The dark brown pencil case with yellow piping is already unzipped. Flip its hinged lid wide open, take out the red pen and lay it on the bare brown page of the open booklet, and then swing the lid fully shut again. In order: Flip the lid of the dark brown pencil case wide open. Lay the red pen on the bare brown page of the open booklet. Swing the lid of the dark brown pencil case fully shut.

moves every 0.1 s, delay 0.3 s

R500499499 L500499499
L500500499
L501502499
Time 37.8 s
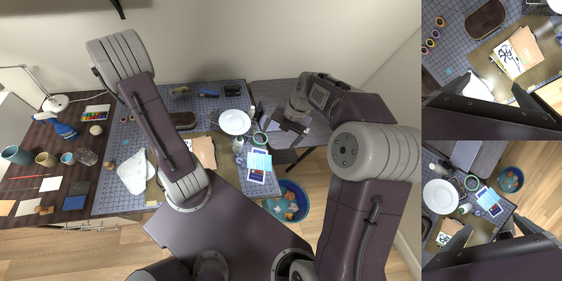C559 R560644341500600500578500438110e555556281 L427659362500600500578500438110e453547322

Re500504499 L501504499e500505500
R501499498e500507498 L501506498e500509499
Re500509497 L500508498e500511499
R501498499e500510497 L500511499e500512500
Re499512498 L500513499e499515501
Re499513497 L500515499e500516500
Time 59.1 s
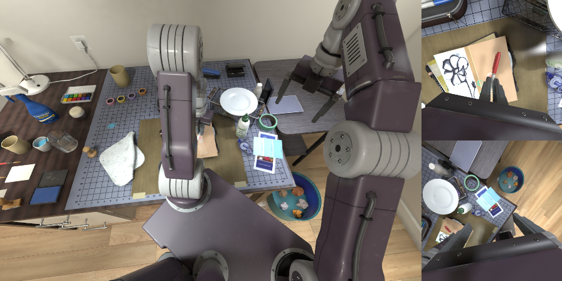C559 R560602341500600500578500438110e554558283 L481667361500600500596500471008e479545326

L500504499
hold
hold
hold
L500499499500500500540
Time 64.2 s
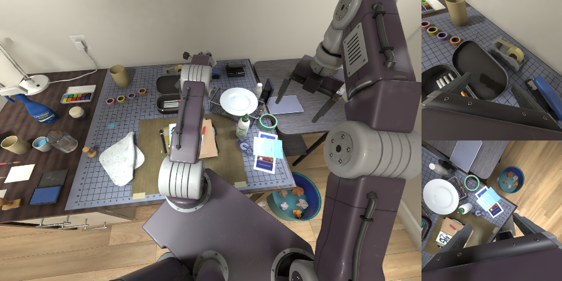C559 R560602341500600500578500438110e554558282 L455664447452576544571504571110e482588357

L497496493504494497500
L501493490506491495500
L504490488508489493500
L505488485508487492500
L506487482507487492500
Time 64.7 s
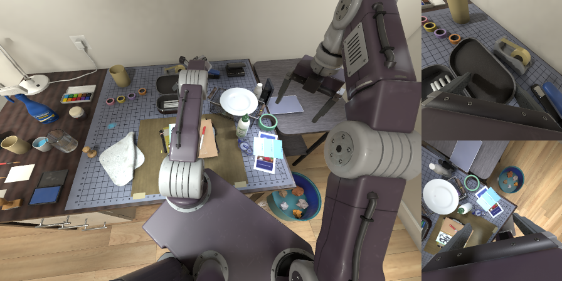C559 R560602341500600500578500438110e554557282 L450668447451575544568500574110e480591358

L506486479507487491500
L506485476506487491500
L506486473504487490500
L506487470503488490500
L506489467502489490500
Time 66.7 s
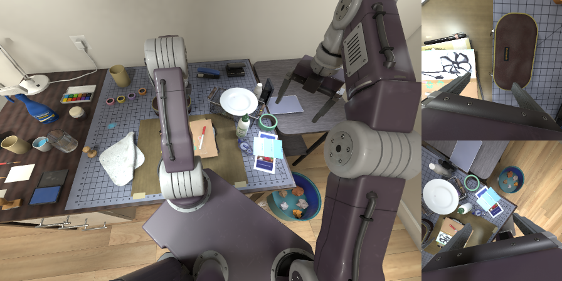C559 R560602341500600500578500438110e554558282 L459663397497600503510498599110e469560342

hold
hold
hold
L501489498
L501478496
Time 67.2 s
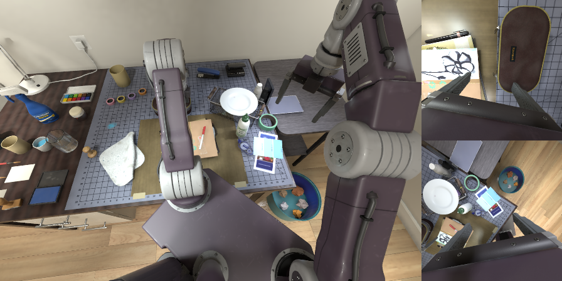C559 R560602341500600500578500438110e554558283 L459666395500600500510500599110e467561343

L501464493
L501455491
L500460491
L500471493499500500500
L500485497
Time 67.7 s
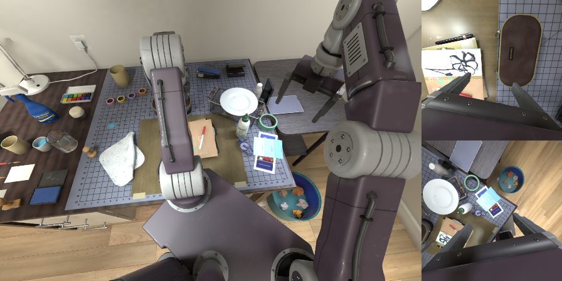C559 R560602341500600500578500438110e554558282 L459655394500600500510500599110e468557339

hold
hold
L501499498
hold
hold
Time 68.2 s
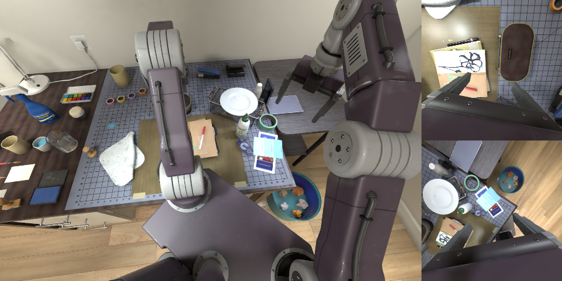C559 R560602341500600500578500438110e554558283 L459645392500600500510500599110e469552334

hold
hold
hold
hold
hold
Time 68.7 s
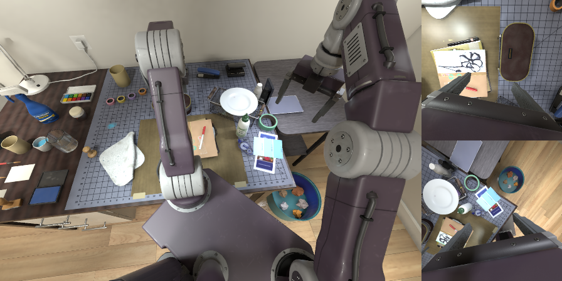C559 R560602341500600500578500438110e554558283 L460645392500600499510501599110e469552334

hold
hold
hold
hold
hold
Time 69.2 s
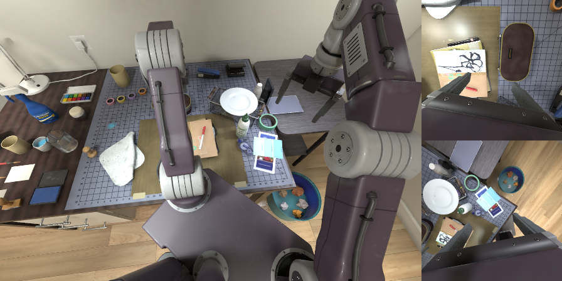C559 R560602341500600500578500438110e554558283 L460645392500600499510501599110e469552334

done
